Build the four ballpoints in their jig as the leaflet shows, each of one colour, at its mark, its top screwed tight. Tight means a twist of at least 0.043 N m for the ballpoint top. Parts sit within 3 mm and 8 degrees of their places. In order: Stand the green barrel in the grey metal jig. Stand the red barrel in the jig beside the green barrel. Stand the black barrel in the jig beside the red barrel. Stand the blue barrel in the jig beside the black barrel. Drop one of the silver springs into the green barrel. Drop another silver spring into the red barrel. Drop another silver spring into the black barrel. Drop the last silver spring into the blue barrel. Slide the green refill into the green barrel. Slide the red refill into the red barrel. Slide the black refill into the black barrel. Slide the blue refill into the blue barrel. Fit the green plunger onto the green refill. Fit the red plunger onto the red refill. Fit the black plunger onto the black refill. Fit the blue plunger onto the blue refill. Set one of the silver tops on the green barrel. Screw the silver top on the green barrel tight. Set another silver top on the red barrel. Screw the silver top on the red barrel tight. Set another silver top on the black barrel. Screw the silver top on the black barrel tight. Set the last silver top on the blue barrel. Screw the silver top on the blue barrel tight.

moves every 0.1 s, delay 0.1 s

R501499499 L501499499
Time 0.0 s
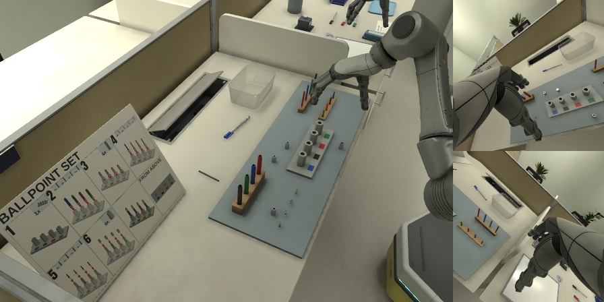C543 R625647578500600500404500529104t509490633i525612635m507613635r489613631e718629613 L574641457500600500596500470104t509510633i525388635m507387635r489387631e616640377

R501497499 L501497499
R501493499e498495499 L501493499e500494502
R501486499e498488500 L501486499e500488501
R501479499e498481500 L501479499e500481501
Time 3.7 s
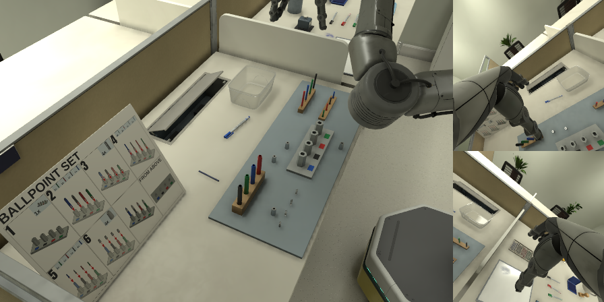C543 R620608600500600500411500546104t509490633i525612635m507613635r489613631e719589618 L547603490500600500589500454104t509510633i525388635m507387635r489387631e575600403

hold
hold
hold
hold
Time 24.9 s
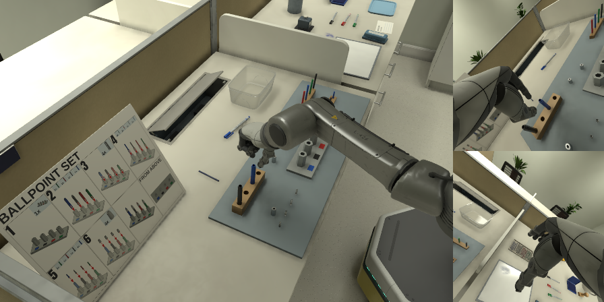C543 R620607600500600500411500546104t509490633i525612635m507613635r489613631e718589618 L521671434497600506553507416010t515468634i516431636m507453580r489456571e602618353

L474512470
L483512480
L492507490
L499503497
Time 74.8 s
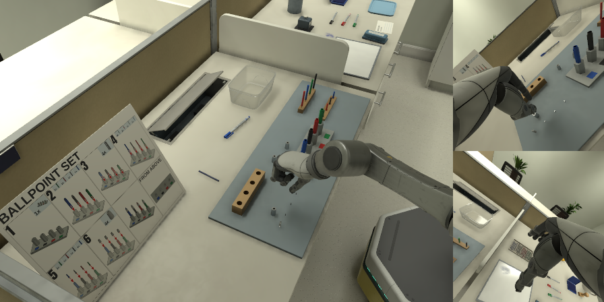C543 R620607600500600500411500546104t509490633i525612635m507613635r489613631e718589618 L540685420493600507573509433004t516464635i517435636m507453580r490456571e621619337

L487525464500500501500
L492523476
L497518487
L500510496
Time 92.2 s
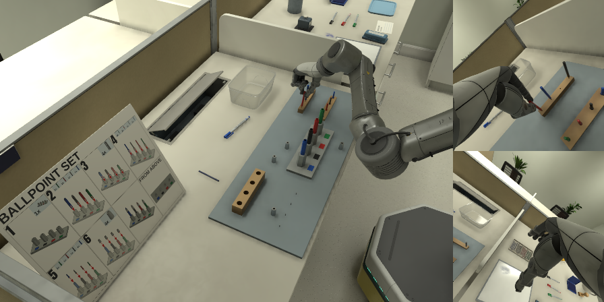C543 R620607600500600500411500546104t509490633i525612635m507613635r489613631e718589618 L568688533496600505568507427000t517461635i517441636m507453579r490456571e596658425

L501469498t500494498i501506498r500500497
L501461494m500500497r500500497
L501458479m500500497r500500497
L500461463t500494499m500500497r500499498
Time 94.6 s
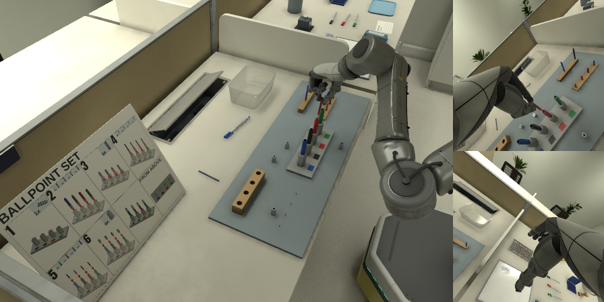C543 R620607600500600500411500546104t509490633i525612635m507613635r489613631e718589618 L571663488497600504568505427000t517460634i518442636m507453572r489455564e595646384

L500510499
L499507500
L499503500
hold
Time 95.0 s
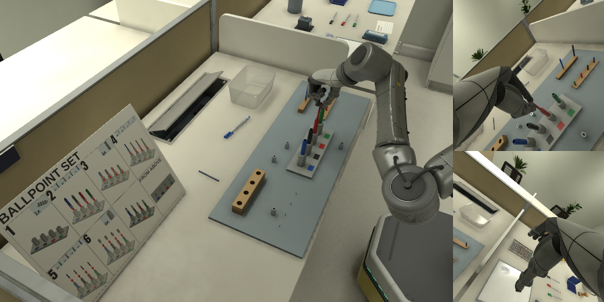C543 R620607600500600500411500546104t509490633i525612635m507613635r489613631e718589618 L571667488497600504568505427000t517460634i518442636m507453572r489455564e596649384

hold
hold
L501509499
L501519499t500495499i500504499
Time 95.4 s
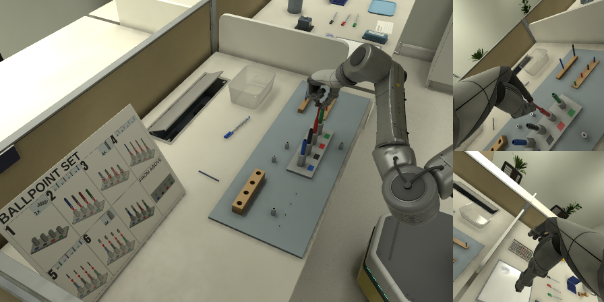C543 R620607600500600500411500546104t509490633i525612635m507613635r489613631e718589618 L570668488497600504568505427000t517460634i518442636m507453572r489455564e596649384

L502523499t500498500i500501500
L501519499t500501500i500500499
L501512499i500500499
L501504499501499500500t500501500i500499500
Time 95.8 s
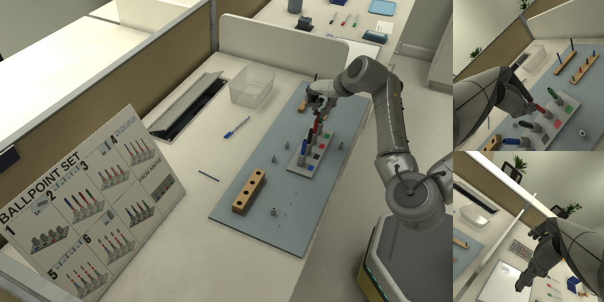C543 R620607600500600500411500546104t509490633i525612635m507613635r489613631e718589618 L571677488497600504568505427000t516462635i518441635m507453572r489455564e600653383

Lt500501499
L500497499t500503500i500497500
L500489501t499505500i499493500m500500502r500501502
L501481505t499503500m500500505r500501505
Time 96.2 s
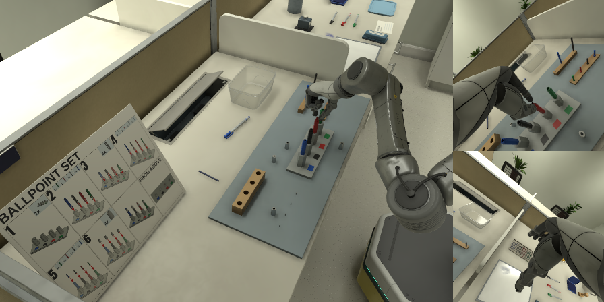C543 R620607600500600500411500546104t509490633i525612635m507613635r489613631e718589618 L571677488497600505568506427001t516463634i518440636m507453572r489455564e601654383

L504480521t500501500m500500506r500501506
L507486538m500501504
L508493552m500500502r501500502
L509498557500500501500m500500502r501500501
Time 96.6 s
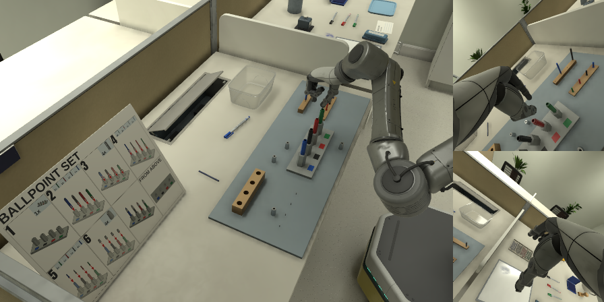C543 R620607600500600500411500546104t509490633i525612635m507613635r489613631e718589618 L572670499497600505568506427007t516466634i517433636m507453579r489457570e596653392

L510501558r500500501
L510502557e495500557
L510504557501501501500
L509506557
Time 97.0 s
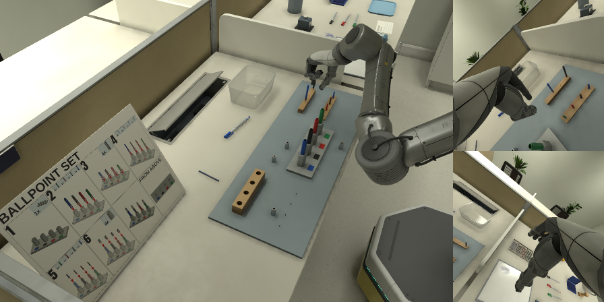C543 R620608600500600500411500546104t509490633i525612635m507613635r489613631e718589618 L576671523497600504568506427007t516466634i517433636m507453580r489457571e593654416

L509508557
L509510556
L508511550
L507512542
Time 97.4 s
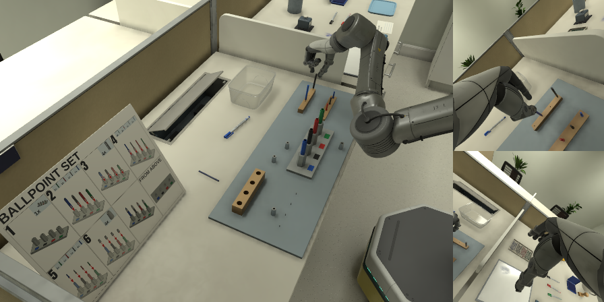C543 R620608600500600500411500546104t509490633i525612635m507613635r489613631e718589618 L579675547497600504568505427007t516466634i517433636m507453580r489457571e595653439

L505513530501501501500e508496526
L503512518
L501507507
hold
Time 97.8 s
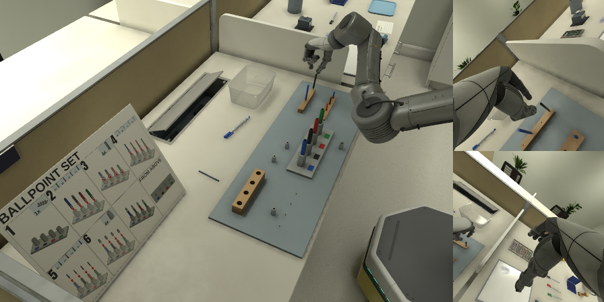C543 R620607600500600500411500546104t509490633i525612635m507613635r489613631e718589618 L581680559496600504567506426007t516466634i517433636m507453580r489457571e599652450

hold
hold
hold
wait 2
L499499498
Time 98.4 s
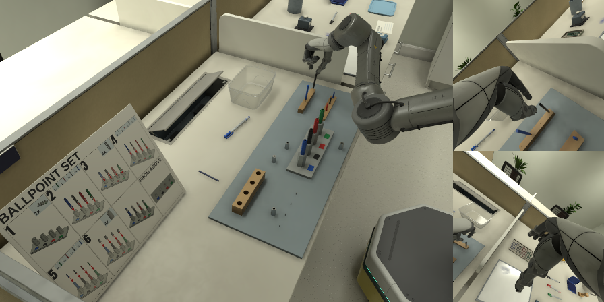C543 R620607600500600500411500546104t509490633i525612635m507613635r489613631e718589618 L581680559496600505567506426007t516466634i517433636m507453580r489457571e599652451

hold
hold
L501499499
L502501499
L506508502
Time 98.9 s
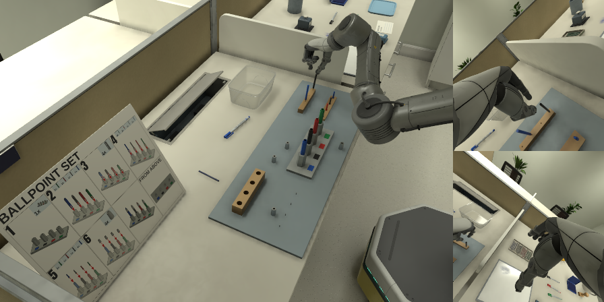C543 R620607600500600500411500546104t509490633i525612635m507613635r489613631e718589618 L581680559496600505567506426007t516466634i517433636m507453580r489457571e599652450

L510516504
L509518504
L505515501t500498500i500503500
L501508499t501494500i501506500
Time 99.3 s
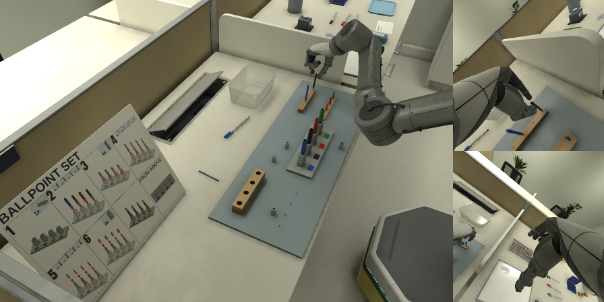C543 R620607600500600500411500546104t509490633i525612635m507613635r489613631e718589618 L584687561496600505567506426006t516466634i517433636m507453580r489457571e602655452

L500502498500499500500i501506500
Lt501495500i501507500
Lt501495500i501506500
Lt500499499i500503499
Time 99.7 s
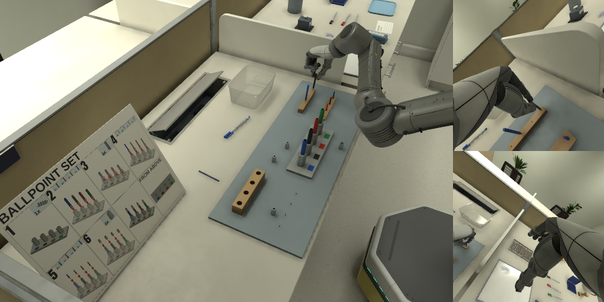C543 R620607600500600500411500546104t509490633i525612635m507613635r489613631e718589618 L584688560496600504568506427000t517460635i518440637m507453580r489457571e602656452

Lt500499499i500502498m500500499
L500498499t500496498i500503498r500500499
L500491499t501492498i501503498m500500497r500500497
L500480498t501491497i500503498m500500496
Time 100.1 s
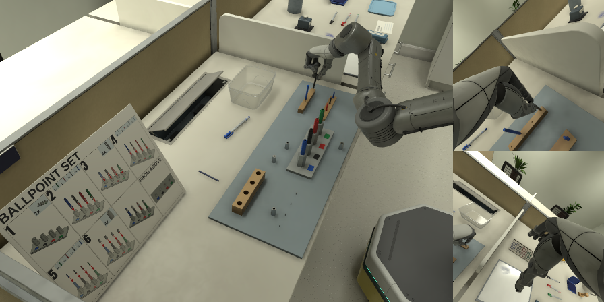C543 R620607600500600500411500546104t509490633i525612635m507613635r489613631e718589618 L583688560496600504568506427000t516462635i518443636m507453579r489457570e602656452

L500467497t501492498i500502498r500500497
L499457493i500502498m500500497r500500497e487483502
L496454478m500500497r500500497e483483490
L491457462500500500500t501492498m500500497r500499498e481487476
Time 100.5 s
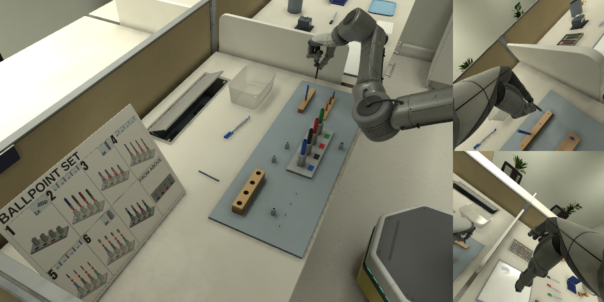C543 R620608600500600500411500546104t509490633i525612635m507613635r489613631e718589618 L583674559496600505568507427000t517461634i518442636m507453575r489456566e599652452

L488465449i501505498m500499498r500499498e482494463
L486474442e484497457
L486480440e486498452
L485485439
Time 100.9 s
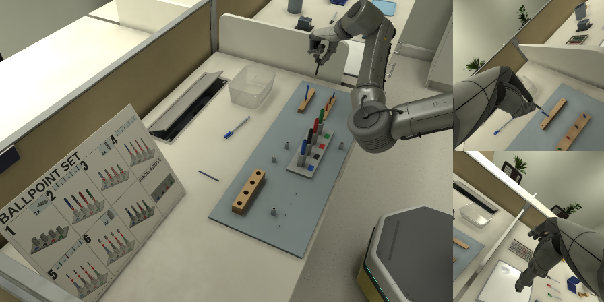C543 R620607600500600500411500546104t509490633i525612635m507613635r489613631e718589618 L578661538495600506568508427000t517459634i518441636m507452572r489456564e592649438

L486488438
L485490437
L485493436
L485495436
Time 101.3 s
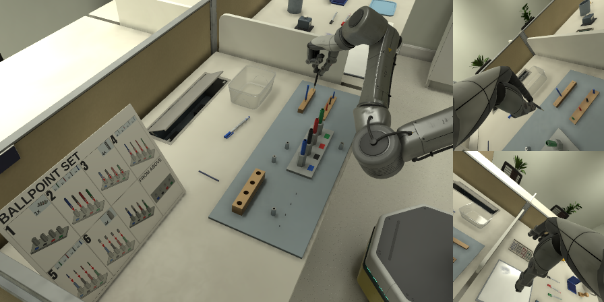C543 R620607600500600500411500546104t509490633i525612635m507613635r489613631e718589618 L572656514495600506568507427000t517459634i518441636m507452572r489456564e589649416

L485497436
L485498437
L487501442
L489503450e514489451
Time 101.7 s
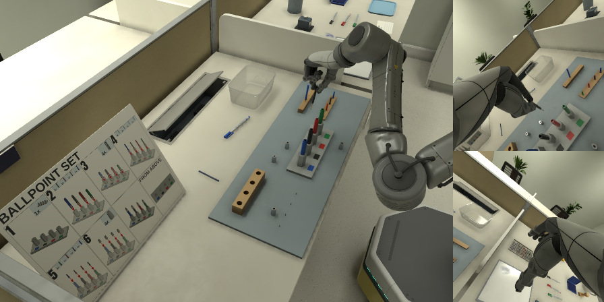C543 R620607600500600500411500546104t509490633i525612635m507613635r489613631e718589618 L566655488495600505568507427000t517459634i518441636m507452572r489456564e592647391

L492505463
L494506475
L497505487
hold
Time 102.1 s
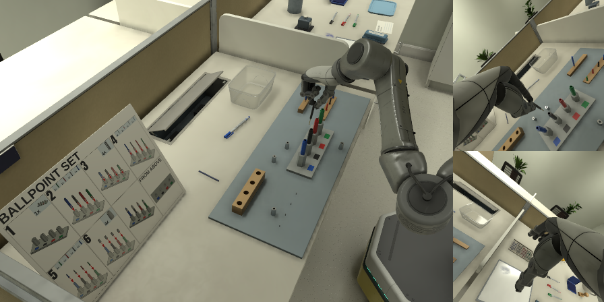C543 R620607600500600500411500546104t509490633i525612635m507613635r489613631e718589618 L562657475496600505568507427000t517459634i518441636m507452572r489456564e598644374

hold
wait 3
L502499500
hold
hold
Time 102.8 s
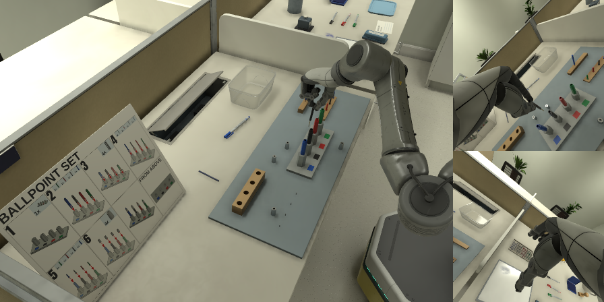C543 R620607600500600500411500546104t509490633i525612635m507613635r489613631e718589618 L562658474496600505568506427000t517459634i518441636m507452572r489456564e599644373

hold
L504501502499500499500
L507504504498500497500
L506507504
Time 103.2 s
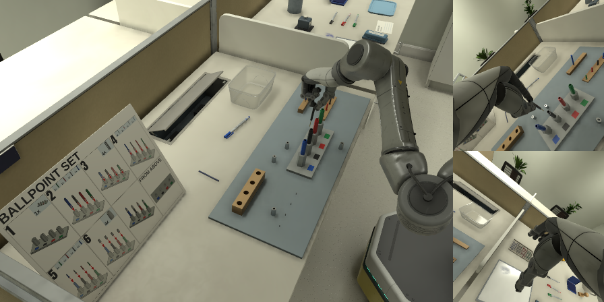C543 R620607600500600500411500546104t509490633i525612635m507613635r489613631e718589618 L563658475497600504568505427000t517459634i518441636m507452572r489456564e598644374

L503509501499500499500
L501511499
L501512499
L501513499
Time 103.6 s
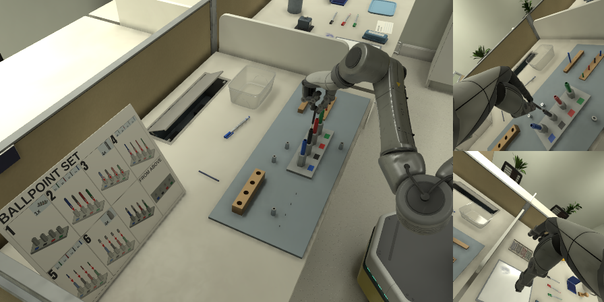C543 R620607600500600500411500546104t509490633i525612635m507613635r489613631e718589618 L564662476498600502568503427000t517459634i518441636m507452572r489456564e599646375

L501512499
L500510499
L499507500
hold
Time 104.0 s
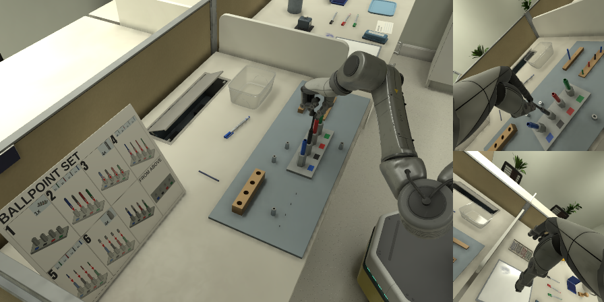C543 R620607600500600500411500546104t509490633i525612635m507613635r489613631e718589618 L564667476499600502568503427000t517459634i518441636m507452572r489456564e601648375

hold
hold
L501509499
L502519499t500496499i501504499
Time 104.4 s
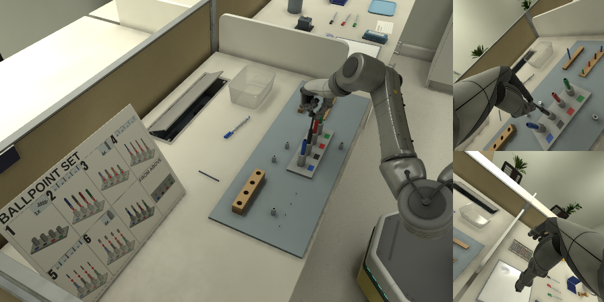C543 R620607600500600500411500546104t509490633i525612635m507613635r489613631e718589618 L564668476498600503568503427000t517459634i518441636m507452572r489456564e601649375

L502523499t500499500i500502500
L501519499t500501500i499500500
L501512499i500500499
Lt500501500i500499500
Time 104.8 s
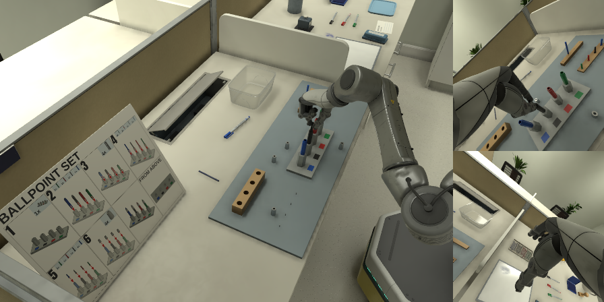C543 R620607600500600500411500546104t509490633i525612635m507613635r489613631e718589618 L564677476499600502568503427000t517460635i517440636m507452572r489456564e604653374

L501500500500499500500i500498500
L501497500t500503500i500496500
L501488501t499505500i499494500m500500502r500500502
L501478505t499504500i499495500m500502504r500501505
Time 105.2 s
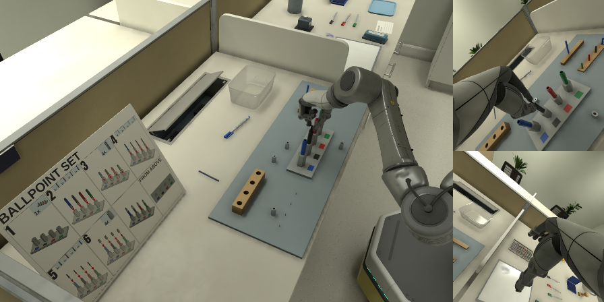C543 R620607600500600500411500546104t509490633i525612635m507613635r489613631e718589618 L564677476499600502568503427002t516463635i517437636m507452572r489456564e605654374

L503476522m500502504r500501506
L505481542501500501500m500501504
L507490557r500500502
L507497563501501501500m500500502r500500501
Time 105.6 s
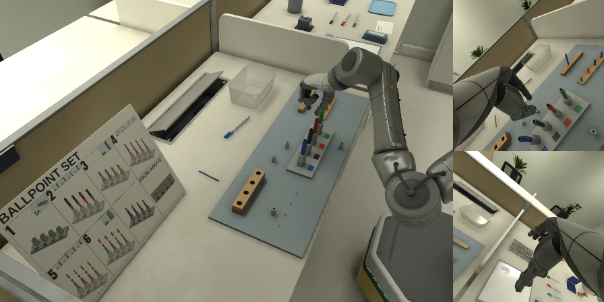C543 R620607600500600500411500546104t509490633i525612635m507613635r489613631e718589618 L565668488498600503569504427006t516466635i517433636m507454578r489457570e599652384

L508502565m500499502r500500501
L508505564
L509509564501500502500
L508513562
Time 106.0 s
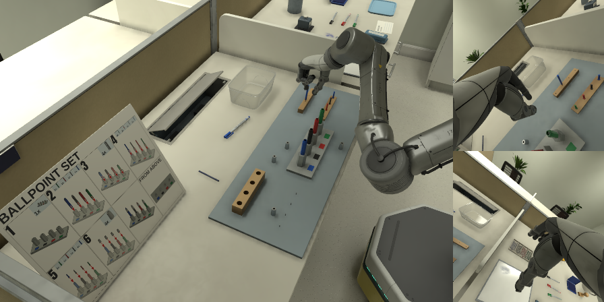C543 R620607600500600500411500546104t509490633i525612635m507613635r489613631e718589618 L568670515498600503568504427006t516466635i517433636m507453580r489457571e594655410

L507516556
L506517547502501501500
L504517532
L503516518
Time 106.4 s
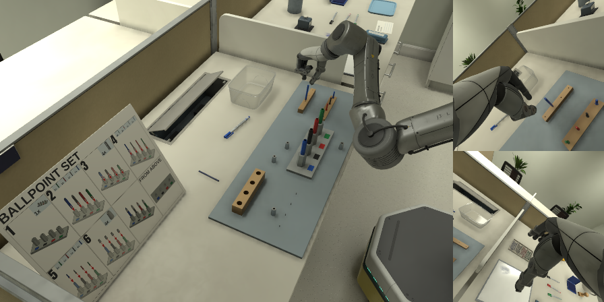C543 R620608601500600500411500546104t509490633i525612635m507613635r489613631e718589618 L571676535497600503567505426007t516466635i517433636m507453580r489457571e596656431

L501510506
L500504501
hold
hold
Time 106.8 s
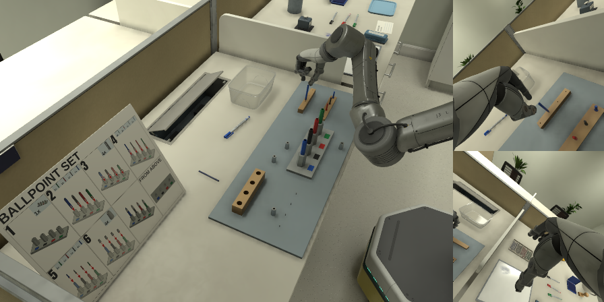C543 R620607600500600500411500546104t509490633i525612635m507613635r489613631e718589618 L571680541496600504567506426007t516466635i517433636m507453580r489457571e598658435

hold
hold
L500499498
hold
L500499498
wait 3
L505508502e501501502
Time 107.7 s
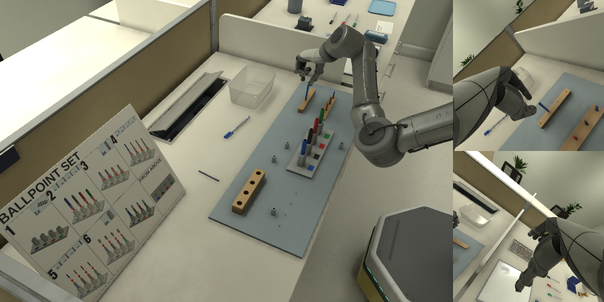C543 R620607600500600500411500546104t509490633i525612635m507613635r489613631e718589618 L571680540496600505567506426007t516466635i517433636m507453580r489457571e598658434

L509517505
L507519504
L503515501t500497500i500503500
L501508499t501494500i501506500
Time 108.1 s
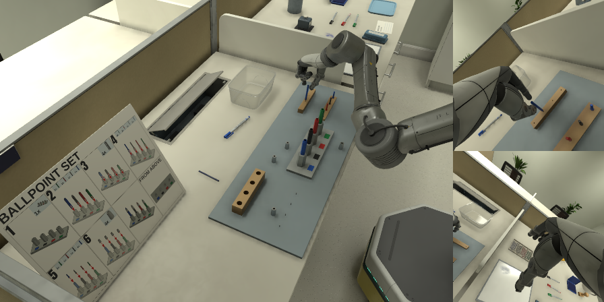C543 R620607600500600500411500546104t509490633i525612635m507613635r489613631e718589618 L573686542496600504567506426007t516466635i517433636m507453580r489457571e599660435

Li501506500
Lt501495500i501506500
Lt501495500i501506500
Lt500498499i500503499
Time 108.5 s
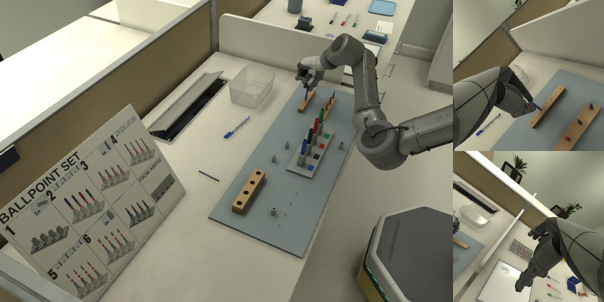C543 R620607600500600500411500546104t509490633i525612635m507613635r489613631e718589618 L573688542496600505567506426000t517460635i518439636m507453580r489457571e600661435

Lm500500499r500500499
L500498498t500497498i500503498
L500491498t501494498i501505498m500500497r500500497
L500480499m500500496r500500497
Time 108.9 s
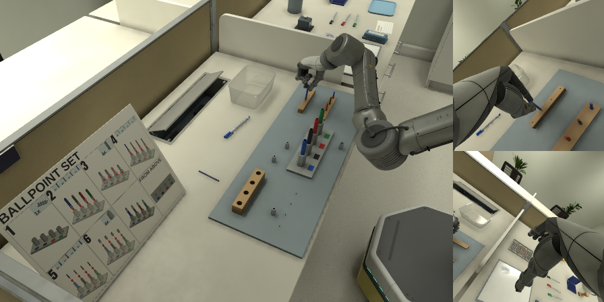C543 R620607600500600500411500546104t509490633i525612635m507613635r489613631e718589618 L573688542496600505567506426000t517460634i517440636m507453579r489457570e600661435

L500466499r500500497
L500456496i501505498m500500497r500500497
L498449486m500500497r500499497
L495448473m500500497e482478489
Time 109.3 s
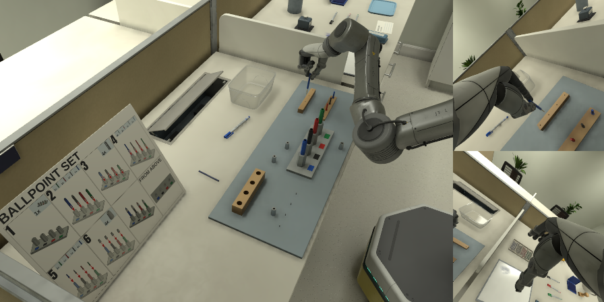C543 R620607600500600500411500546104t509490633i525612635m507613635r489613631e718589618 L573674541496600505567506426000t517459634i518441635m507453575r489456566e597656436

L491453459t500495499r500499498e482481476
L489462450e485486466
L488472443e489491458
L488479440e493492453
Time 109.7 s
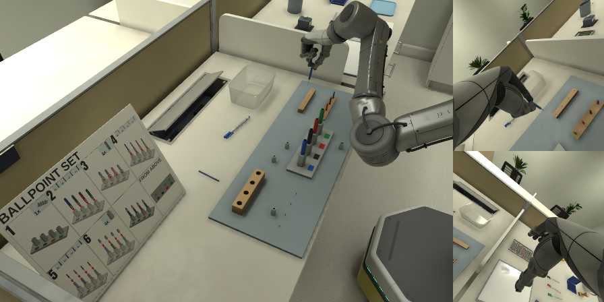C543 R620607600500600500411500546104t509490633i525612635m507613635r489613631e718589618 L569656525496600506567507426000t517459634i518441635m507453572r489455563e590650427

L487485438
L487490437499499500500
L487494436
L487498436
